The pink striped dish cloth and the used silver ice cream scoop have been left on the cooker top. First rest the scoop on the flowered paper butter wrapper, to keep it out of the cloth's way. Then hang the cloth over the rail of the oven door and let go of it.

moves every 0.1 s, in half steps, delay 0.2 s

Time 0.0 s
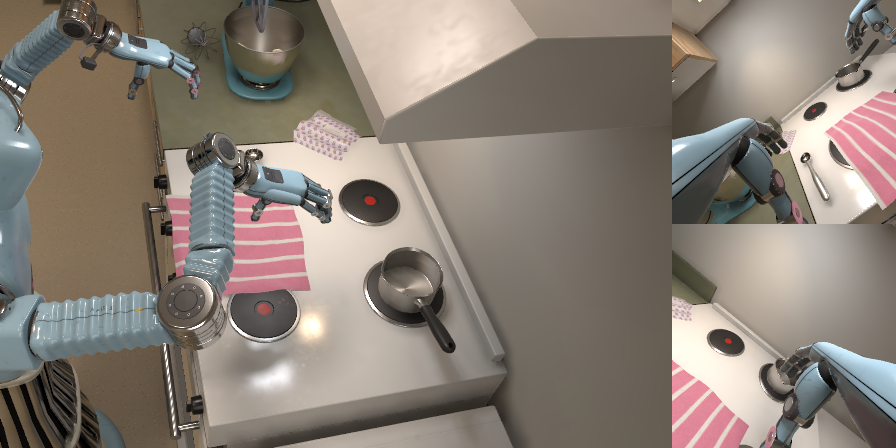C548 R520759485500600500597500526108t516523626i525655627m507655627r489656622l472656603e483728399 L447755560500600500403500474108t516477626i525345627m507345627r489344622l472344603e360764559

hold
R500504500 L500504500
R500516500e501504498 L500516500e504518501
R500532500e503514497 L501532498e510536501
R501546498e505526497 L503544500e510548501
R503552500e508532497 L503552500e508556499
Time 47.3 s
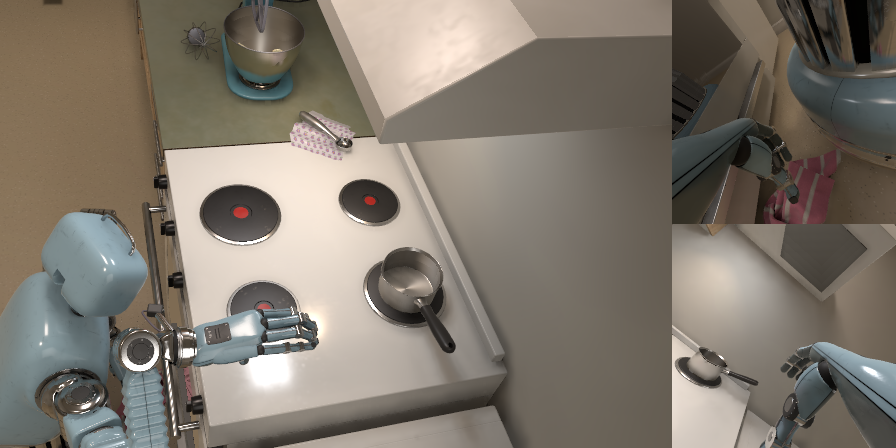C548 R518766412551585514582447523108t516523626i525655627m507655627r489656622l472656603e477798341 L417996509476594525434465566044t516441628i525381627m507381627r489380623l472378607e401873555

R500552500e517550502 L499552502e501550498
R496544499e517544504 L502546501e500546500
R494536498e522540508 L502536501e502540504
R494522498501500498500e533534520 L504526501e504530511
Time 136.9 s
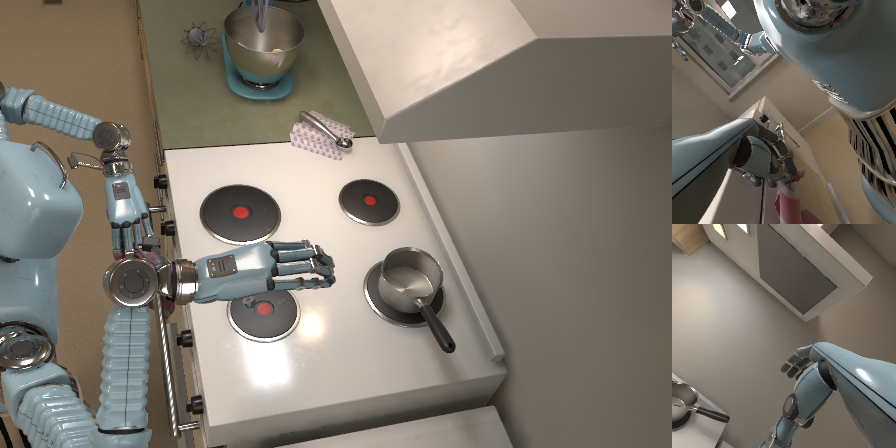C548 R518720412551585513582447523108t516523626i525655627m507655627r489656622l472656603e462750339 L431823502501600496466504594000t514416625i525409628m506405628r489410623l472407607e349774555

L470548495498508499500
L474548496500508500500e494502498
L480550499e503500500
L484552500e507502501
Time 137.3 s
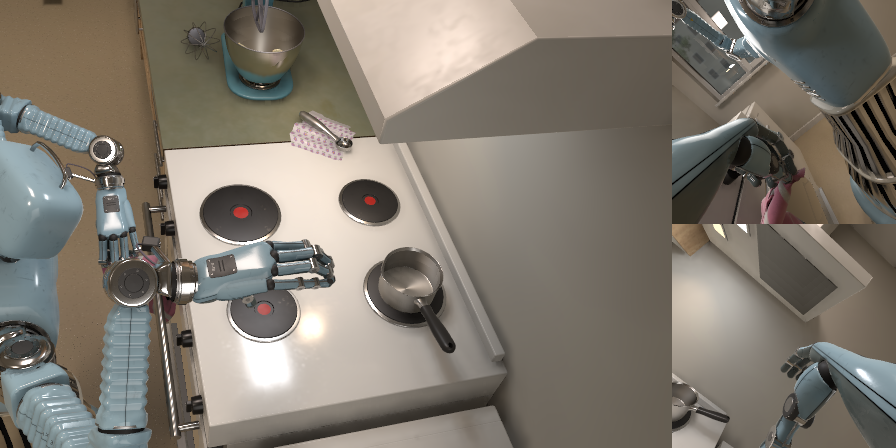C548 R518720412551585513582447523108t516523626i525655627m507655627r489656622l472656603e462750339 L424834501501600495474505596000t514416625i525409628m506405628r489410623l472407607e346778554

L492554501500500500500e509502505
L496552502500498500500
L499552502
L499550502500498500500
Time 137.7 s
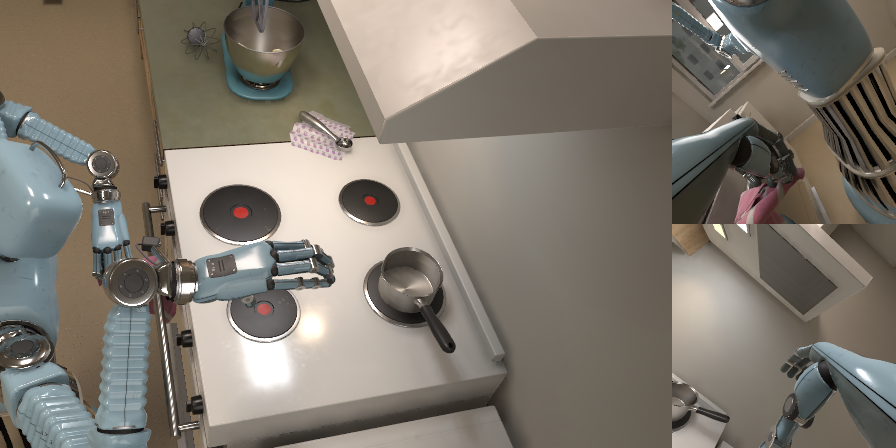C548 R518720412551585513582447523108t516523626i525655627m507655627r489656622l472656603e462750338 L420846501501600495476505597000t514416625i525409628m506405628r489410623l472407607e347778554

L500546503500496500500
L503544503e513516506
L504542501501498498500e515516507
L506538502501498498500
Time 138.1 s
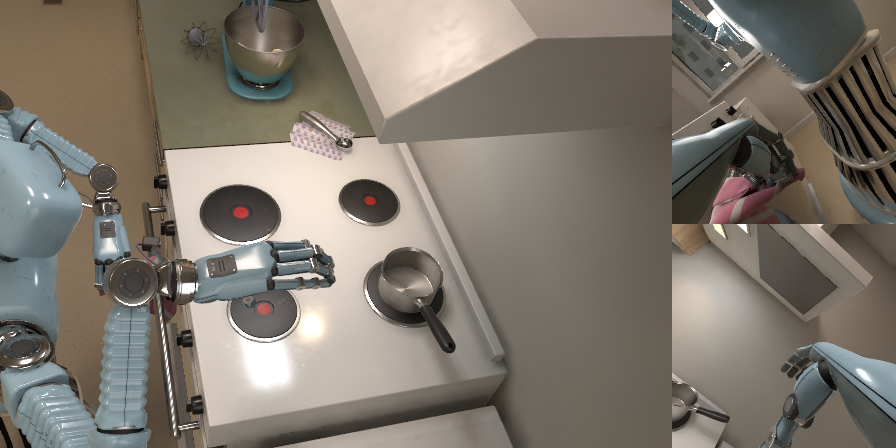C548 R518720412551585513582447523108t516523626i525655627m507655627r489656622l472656603e462750338 L420857501501600495474505596000t514416625i525409628m506405628r489410623l472407607e349782555

L507536501500496500500
L507534501
L509534502500498500500
L507534504
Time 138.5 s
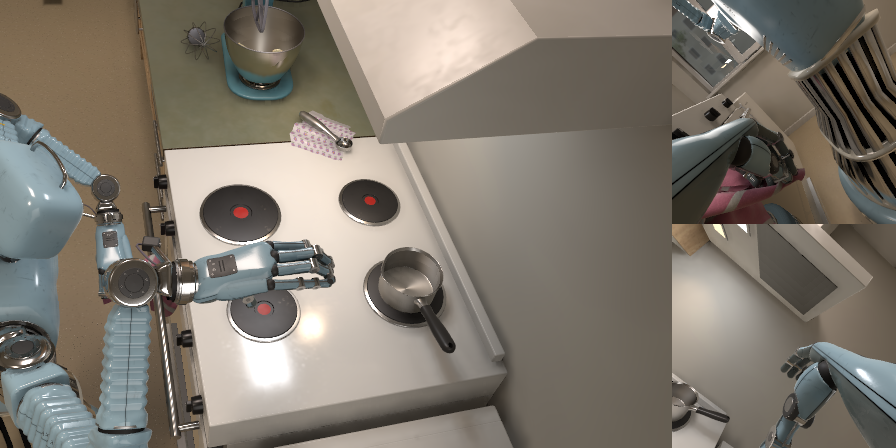C548 R518720412551585513582447523108t516523626i525655627m507655627r489656622l472656603e462750339 L422867501501600495471505596000t514416625i525409628m506405628r489410623l472407607e352788556

L506534502500498500500
L507534501
L507530501501498498500
L506524502
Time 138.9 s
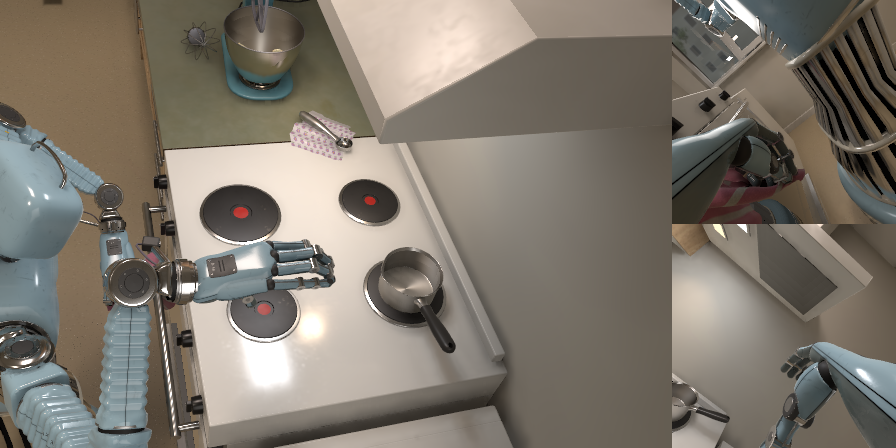C548 R518720412551585513582447523108t516523626i525655627m507655627r489656622l472656603e462750339 L423873502501600495470505595000t514416625i525409628m506405628r489410623l472407607e353794556

L502514501500498500500
hold
hold
hold
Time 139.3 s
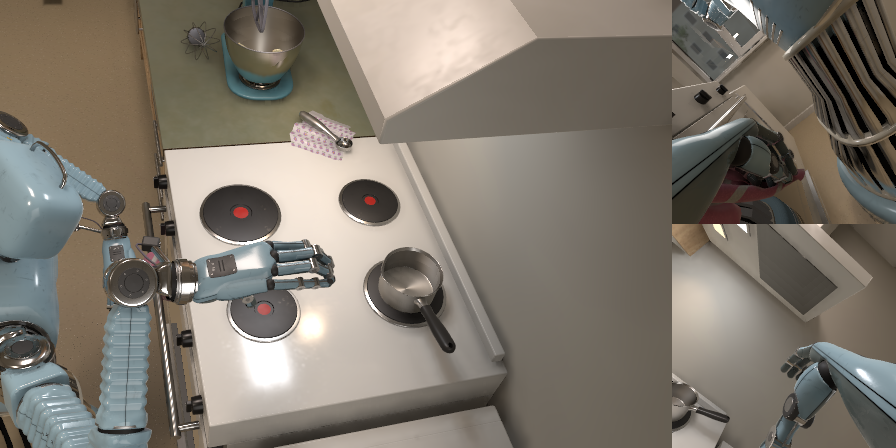C548 R518720412551585513582447523108t516523626i525655627m507655627r489656622l472656603e462750339 L425879502501600495469505595000t514416625i525409628m506405628r489410623l472407607e354799555

hold
hold
hold
hold
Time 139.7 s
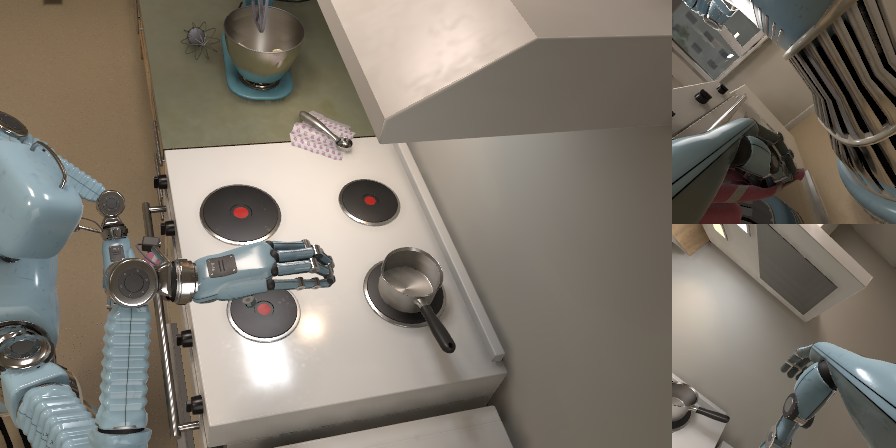C548 R518720412551585513582447523108t516523626i525655627m507655627r489656622l472656603e462750339 L424879502501600495469505595000t514416625i525409628m506405628r489410623l472407607e354799555

hold
Lt503491497i499504498m500502499r500493501l499494502
Lt502515504i502482501m501482501r500475502l499482503
Lt502534504i503464500m500466500r500467502l499466501
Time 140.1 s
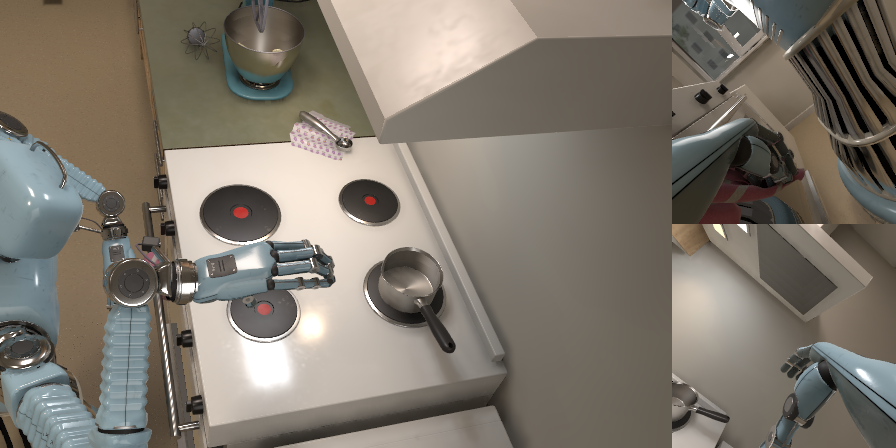C548 R518720412551585513582447523108t516523626i525655627m507655627r489656622l472656603e462750339 L424879502501600495469505595000t514416625i525409628m506405628r489410623l472407607e354799555

Lt502537503i501467500r500466499l500472499
Lt500525501i499477499l501482498
Li498489498m500491498r500489497l502489497
Lt499505500l501491498
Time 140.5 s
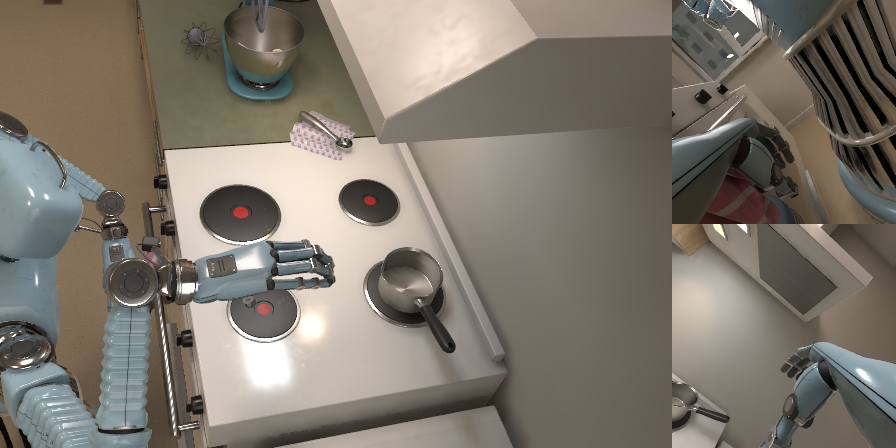C548 R518720412551585513582447523108t516523626i525655627m507655627r489656622l472656603e462750339 L424879502501600495469505595048t517441629i527379629m507377629r489378625l471377609e354799555

Lt500502498i499497499
hold
hold
hold
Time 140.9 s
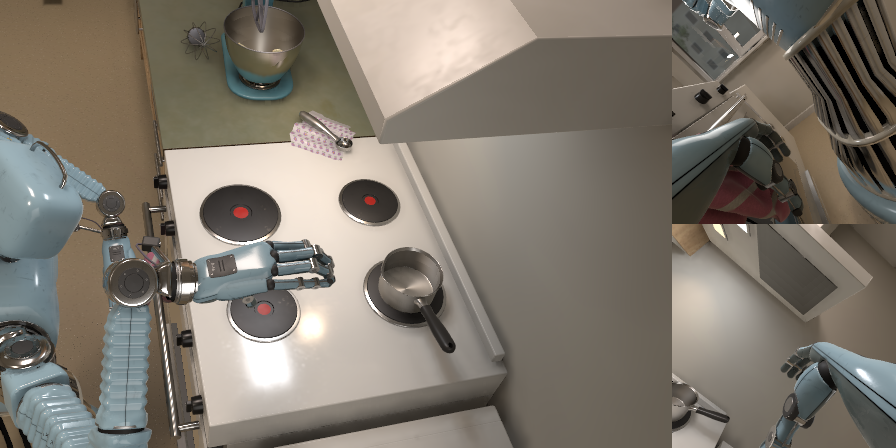C548 R518720412551585513582447523108t516523626i525655627m507655627r489656622l472656603e462750339 L424879502501600495469505595070t516454629i525368628m507368627r489367622l472365606e354799555

hold
hold
hold
hold
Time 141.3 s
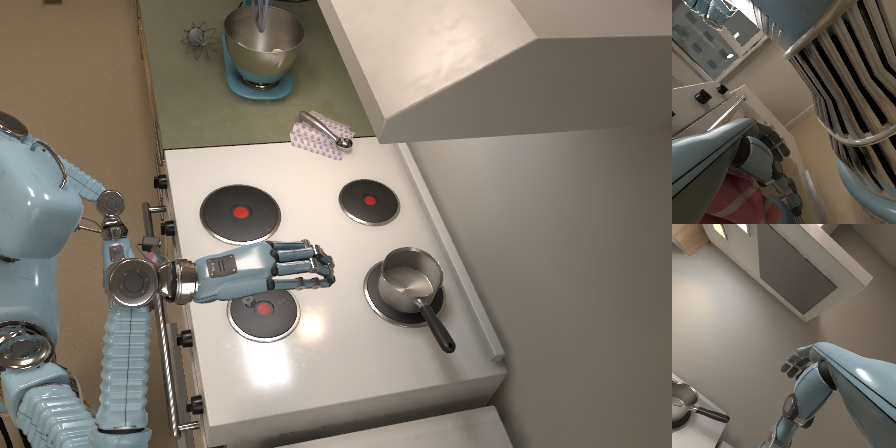C548 R518720412551585513582447523108t516523626i525655627m507655627r489656622l472656603e462750339 L424879502501600495469505595070t516454628i525368627m507368627r489367622l472364606e354799555

hold
hold
hold
L490496499e496486502
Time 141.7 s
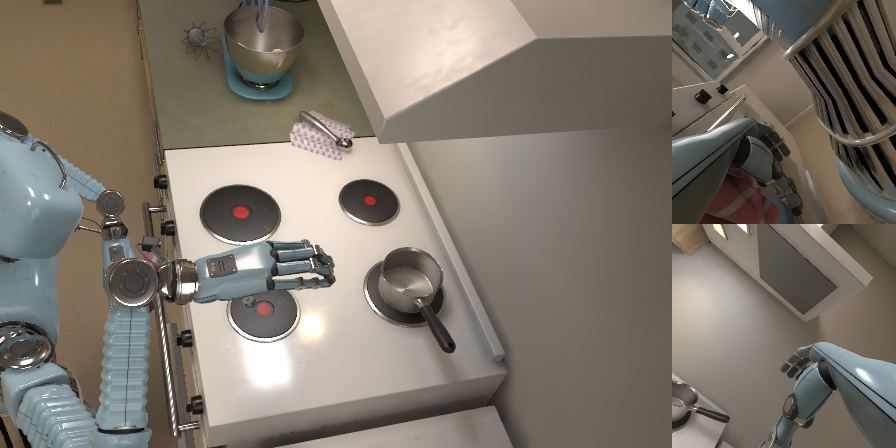C548 R518720412551585513582447523108t516523626i525655627m507655627r489656622l472656603e462750339 L424879502501600495469505595070t516454628i525368627m507368627r489367622l472364606e354799555

L476492498e487476500
L464488498e474468496
L459484502e471464494
L457474507
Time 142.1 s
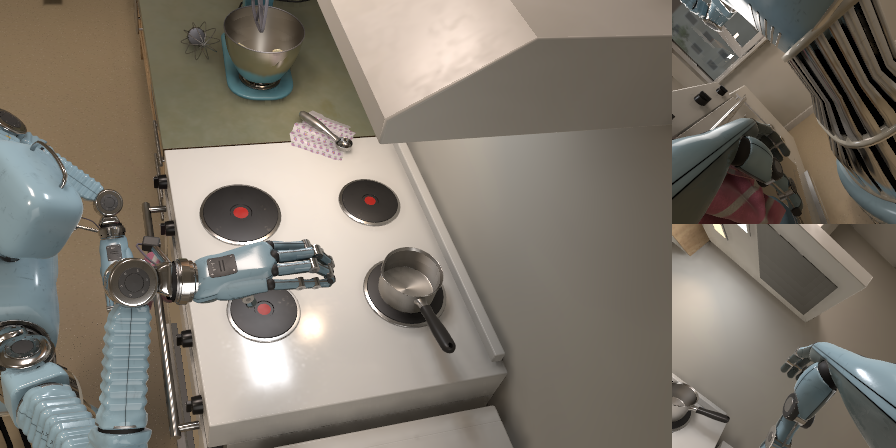C548 R518720412551585513582447523108t516523626i525655627m507655627r489656622l472656603e462750338 L422878502501600495469505595070t516454628i525368627m507368627r489367622l472364606e352796555

L457464516
L464452530
L473440540
L476434546e458466475
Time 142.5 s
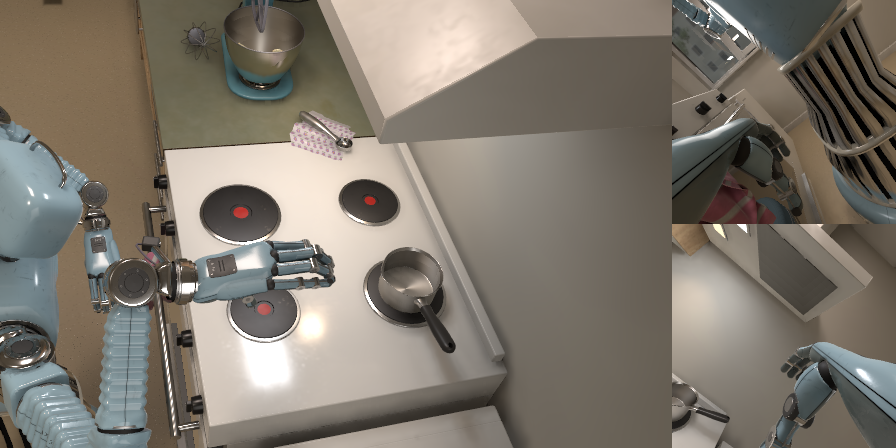C548 R518720412551585513582447523108t516523626i525655627m507655627r489656622l472656603e462750338 L413872504502600495469506595070t516454628i525368627m507368627r489367622l472364606e345786553

L476434546e451494465
L479440543e450516463
L483448538e462528467
L487462531e477526478
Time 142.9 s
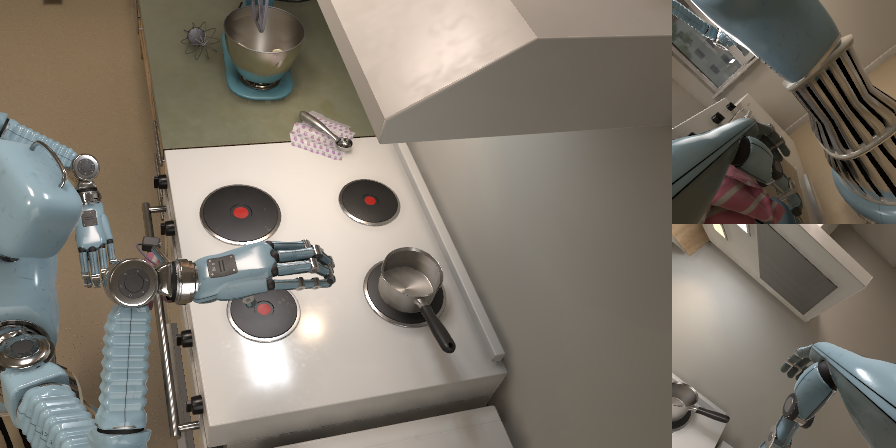C548 R518720412551585513582447523108t516523626i525655627m507655627r489656622l472656603e462750338 L407858513502600495469506595070t516454628i525368627m507368627r489367622l472364606e335780547

L490474521e489514488
L496486510e494506495
Le500502500
hold
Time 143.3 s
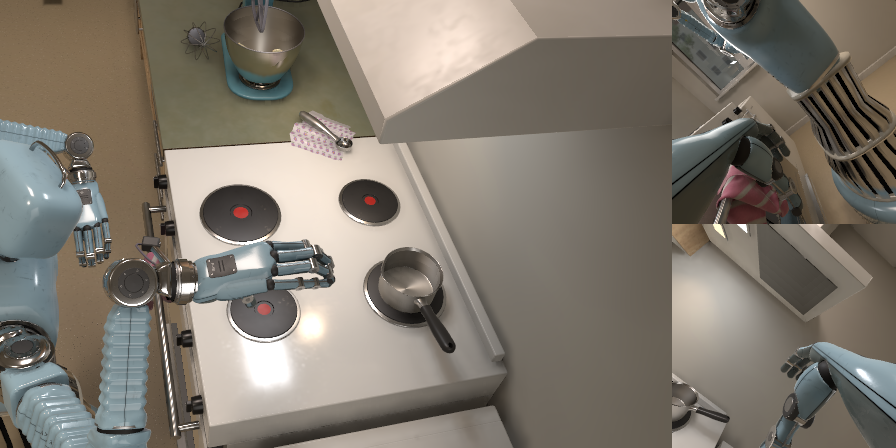C548 R518720412551585513582447523108t516523626i525655627m507655627r489656622l472656603e462750338 L404849520502600495469506595070t516454628i525368627m507368627r489367622l472364606e329784541

hold
hold
hold
L499500502
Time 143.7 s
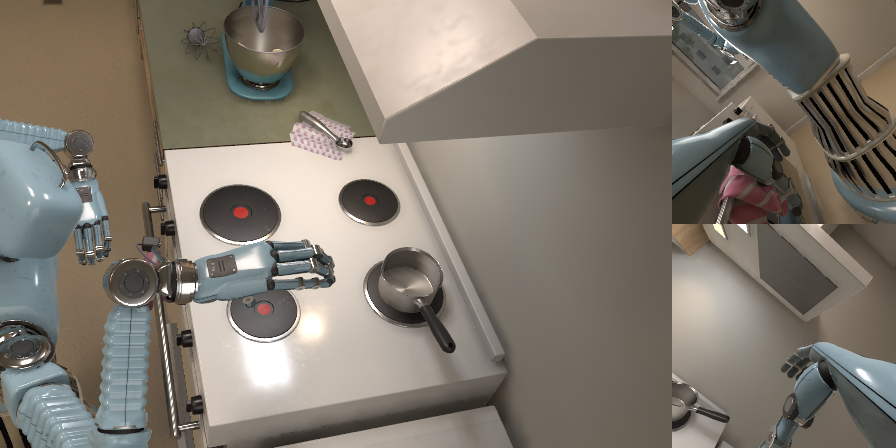C548 R518720412551585513582447523108t516523626i525655627m507655627r489656622l472656603e462750338 L404849520501600495469505595070t516454628i525368627m507368627r489367622l472364606e329784541

hold
hold
hold
hold
hold
